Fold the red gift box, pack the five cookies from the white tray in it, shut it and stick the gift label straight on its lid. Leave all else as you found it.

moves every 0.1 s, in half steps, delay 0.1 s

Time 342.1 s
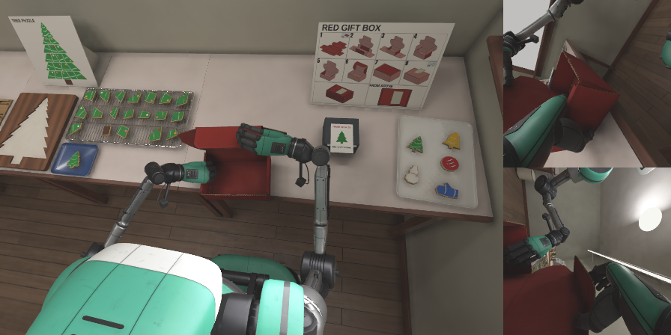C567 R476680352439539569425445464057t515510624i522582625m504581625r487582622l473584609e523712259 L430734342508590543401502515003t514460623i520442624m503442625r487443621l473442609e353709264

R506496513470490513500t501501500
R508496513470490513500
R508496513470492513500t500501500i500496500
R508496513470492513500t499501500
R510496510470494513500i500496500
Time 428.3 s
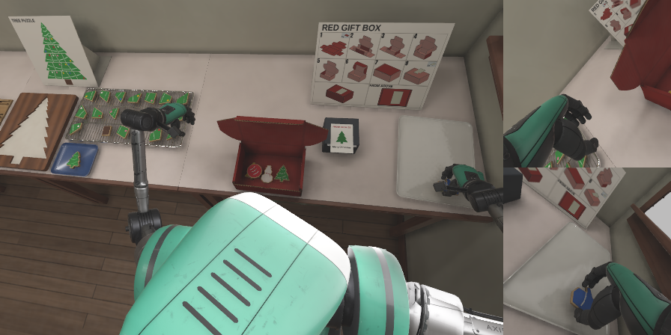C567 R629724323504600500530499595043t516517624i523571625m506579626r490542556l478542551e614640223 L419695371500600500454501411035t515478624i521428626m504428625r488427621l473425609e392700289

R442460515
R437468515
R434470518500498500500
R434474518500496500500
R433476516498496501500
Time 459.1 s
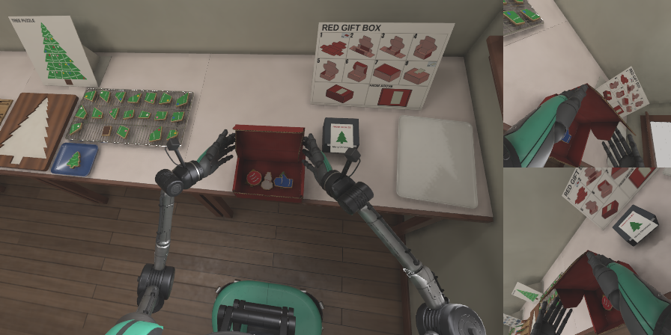C567 R505676332406512531532557576030t555604574i527643597m505654601r483645597l461619590e585676226 L471676336599512507513443419029t556396575i527358599m505346602r482356597l460377586e403709248

R498502484498496502500 L498502484498504498500i500498496
R494502483i500500499m498496505 L500502482496502500500i500497495m498502503
R494504485498498502500 L500504484i500497494m498503503
R496504484496498500500 L498504484i500496493
R494504485m498495505 L498504484i500496492m498504505
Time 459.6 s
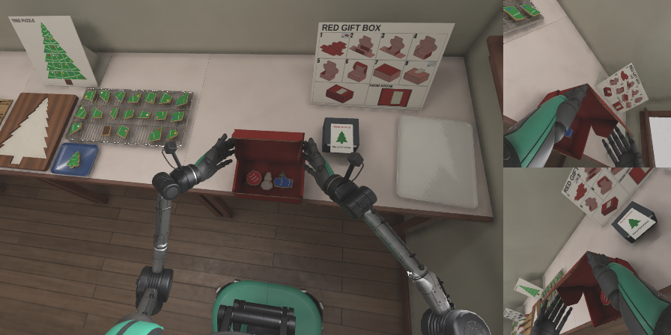C567 R505676328405512529531558575029t555604574i527643597m505653603r483645597l461620588e587675224 L470676332599512506512442419030t556396575i527356597m505346601r482356597l460377586e401710246

R494504487m498495505 L500504486496502500500i500497495m498503503
R494506487498498502500i500500501 L501506488i500501500m498502503
R494506487496498502500m498496503 L501508488i500503504m498503503
R494506485496498500500m498497503 L498508486496502498500m497503503
R494506485 L498506484i500502503m497503502
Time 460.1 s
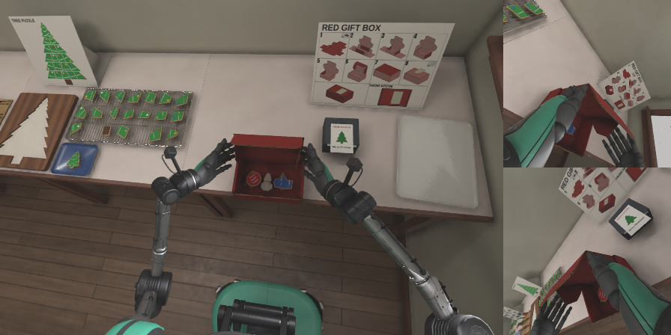C567 R504678324405513529531559574029t555604574i527643597m504652603r483645597l460621588e588675222 L469678328599513506512441420029t556396575i527356596m505348604r482356597l460377586e400712244

R494506485498498500500m498497503 L500508484496502500500m497501500
R496506486496498500500i500500499m498497503 L502510486m498500499
R497508488m499498502 L500508486m499499498
R497508488m499498502 L501506488498502498500m499499497
R497506490498500500500i500501500 L499506490496502500500m499499496
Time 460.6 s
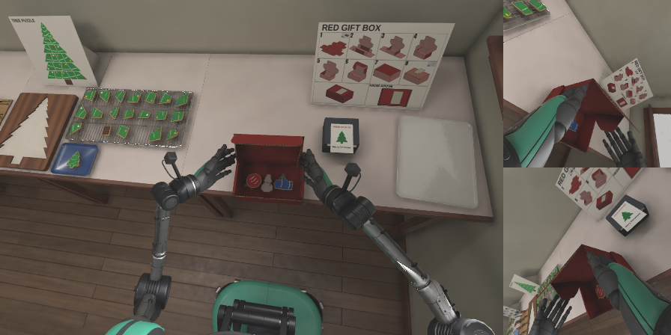C567 R504680321405514528531561574028t555604574i527643597m503652604r483645597l460621588e589675220 L469680325599514505513440421027t556396575i527357597m503350606r482356597l460377586e400713242

R497504492m500499502 L499504494m500497495
R497504494 L502504496m500498495
Rm501500500 Lm500498496
L500500498
Lm500500499
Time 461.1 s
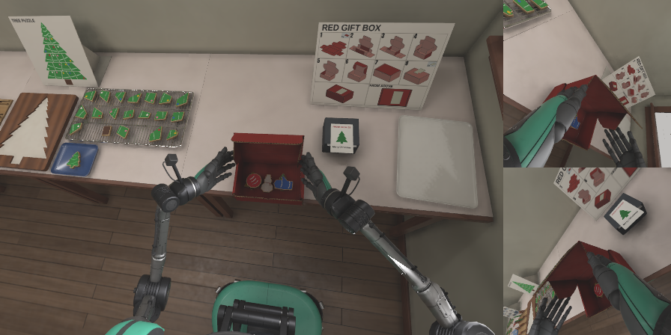C567 R503681319405514528531561573029t555604574i527644597m504652603r483645597l460621588e589675219 L469681324599515504512439422030t556396575i527356596m503345598r482356597l460377586e399713241

L500500500m501499501
R500500498m499500500 L500500500
R508500499 L492500499m501501503
R520500498 L482500500m500503503
R536500498 L466498502m500502503
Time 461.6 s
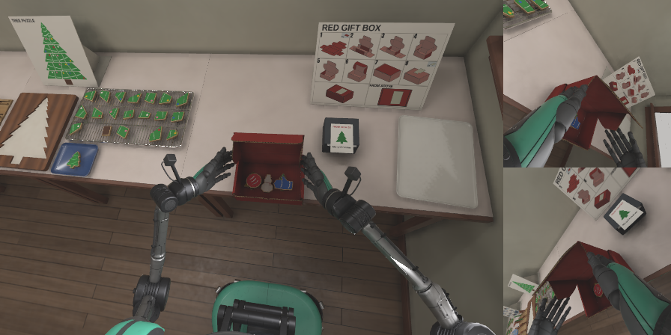C567 R505681319405514528531561573030t555604574i527644597m504653602r483645597l460621588e590674218 L467681324599514504512439422030t556396575i527357597m505345600r482355597l460377586e398713240

R546498498 L452498506m500502503
R548498500 L451500508
R545500503 L459500511
R539500505507496495500m501500500 L472500516510502503500m499500500
R531500508519494490500l500499500 L480498519521506506500m500500499
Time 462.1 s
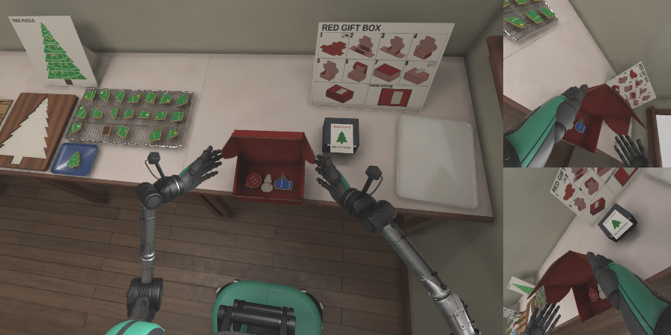C567 R517681319405515527531559575029t555604574i527644597m504653603r483645597l460621588e593671212 L457681326599515504512441420029t556396575i527357597m504347603r482355597l460377586e394712239

R528496513525492487500 L484498520527508507500
R524494515527490487500m500501499e502498498 L485496522529508507500
R522494519527492487500l499504495 L485494522529508507500
R521494522527492487500 L485494524529508509500
R519494522527492487500 L487494524529508509500
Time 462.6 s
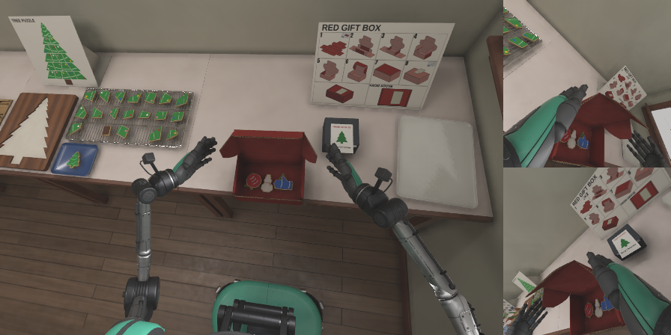C567 R523680324405521524530536588030t555604574i527644597m504654602r483645597l461620589e593672212 L452680332598521501508464407029t556396575i527357597m505347602r482355597l460377586e392711240

R517496522527492487500 L489494524527508507500
R515494522527492487500 L491492523527508507500
R513494523526490485500 L491494523529508507500
R511496523526492485500 L491496523529508507500
R511498523527492487500 L493496523529508507500
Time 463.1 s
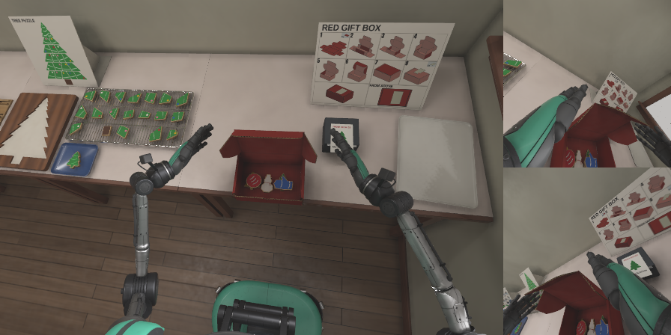C567 R527679330406528522525509596030t555604574i527644597m504654602r483645597l460620588e590677215 L450679339596528499502490400029t556396575i527357597m505347602r482355597l460377586e392709243

R509498523527492487500 L495496523529508509500
R507498521527492487500 L497498523529508509500
R507498521527492487500 L499498522529508507500
R507498521527492487500 L498500520529508507500
R504498520527492487500 L498500520529508507500
